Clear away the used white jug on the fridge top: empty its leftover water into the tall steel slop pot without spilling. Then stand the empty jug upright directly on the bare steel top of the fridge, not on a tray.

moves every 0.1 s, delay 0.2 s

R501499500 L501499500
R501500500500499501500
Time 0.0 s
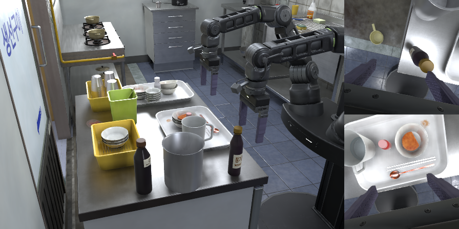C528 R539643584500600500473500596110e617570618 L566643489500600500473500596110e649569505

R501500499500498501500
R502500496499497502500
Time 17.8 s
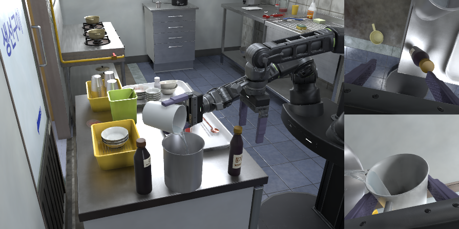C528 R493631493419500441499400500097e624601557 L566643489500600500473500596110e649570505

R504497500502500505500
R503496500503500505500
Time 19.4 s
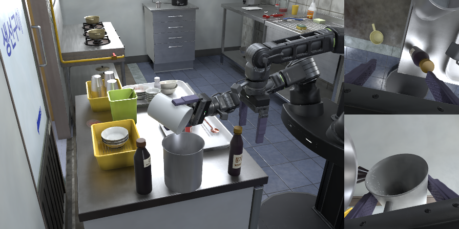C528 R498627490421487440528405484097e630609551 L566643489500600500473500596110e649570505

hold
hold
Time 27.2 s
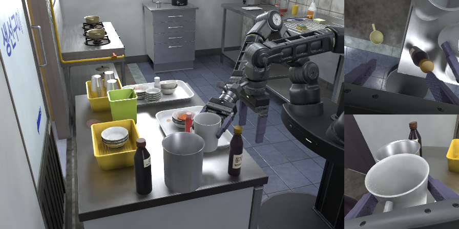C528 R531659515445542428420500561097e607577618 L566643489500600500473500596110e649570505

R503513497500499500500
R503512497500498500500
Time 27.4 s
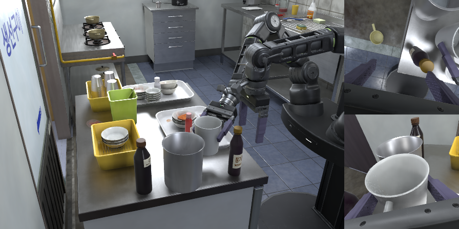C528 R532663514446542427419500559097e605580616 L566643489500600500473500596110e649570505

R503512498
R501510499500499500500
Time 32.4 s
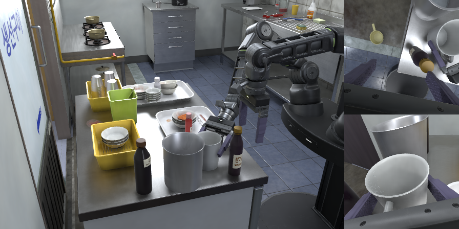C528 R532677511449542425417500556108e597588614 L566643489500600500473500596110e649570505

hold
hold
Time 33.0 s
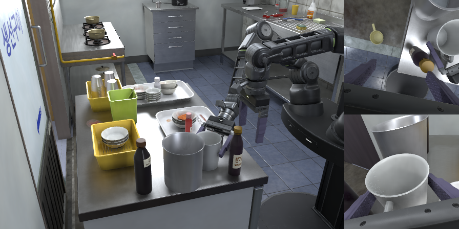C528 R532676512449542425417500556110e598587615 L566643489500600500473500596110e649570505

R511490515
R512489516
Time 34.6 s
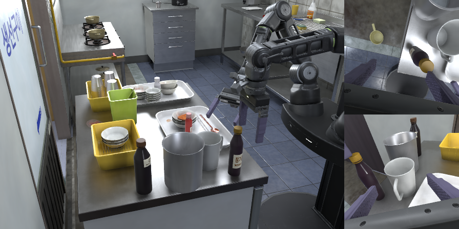C528 R549656539449542425417500556110e625569637 L566643489500600500473500596110e649570505

R501497502
hold
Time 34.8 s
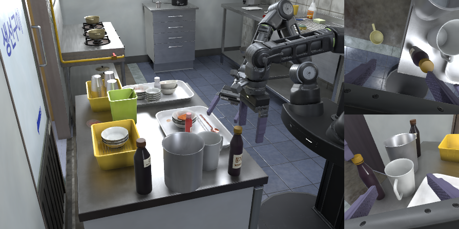C528 R549655540449542425417500556110e626569637 L566643489500600500473500596110e649570505

R501499500
hold
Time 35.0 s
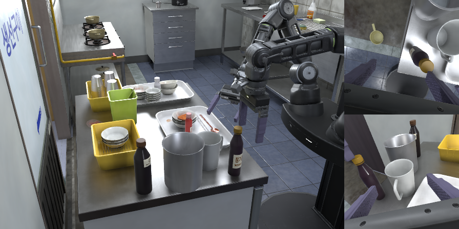C528 R549654540449542425417500556110e626568638 L566643489500600500473500596110e649570505

hold
hold
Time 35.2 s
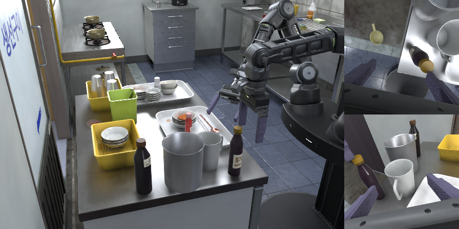C528 R549654540449542425417500556110e626568638 L566643489500600500473500596110e649570505

hold
hold
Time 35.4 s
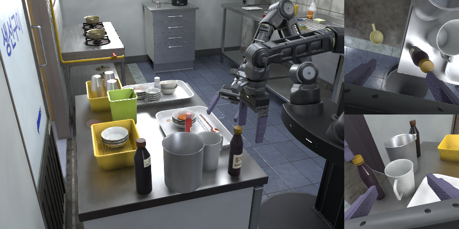C528 R549654540449542425417500556110e626568638 L566643489500600500473500596110e649570505

hold
hold
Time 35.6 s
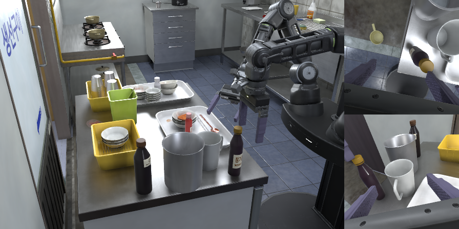C528 R549654540449542425417500556110e626568638 L566643489500600500473500596110e649570505

hold
hold
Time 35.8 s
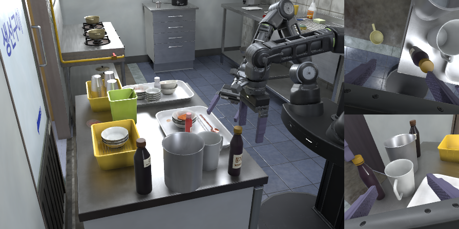C528 R549654540449542425417500556110e626568638 L566643489500600500473500596110e649570505

hold
hold
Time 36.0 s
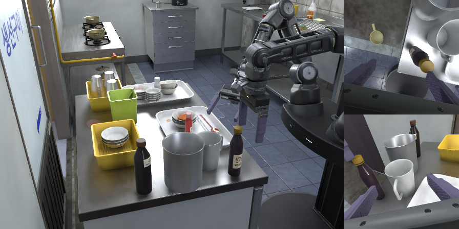C528 R549654540449542425417500556110e626568638 L566643489500600500473500596110e649570505

hold
hold
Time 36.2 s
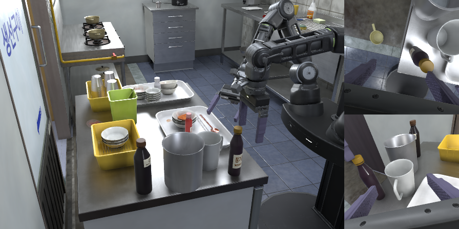C528 R549654540449542425417500556110e626568638 L566643489500600500473500596110e649570505

hold
hold
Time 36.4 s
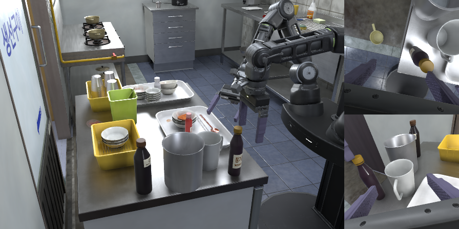C528 R549654540449542425417500556110e626568638 L566643489500600500473500596110e649570505

done
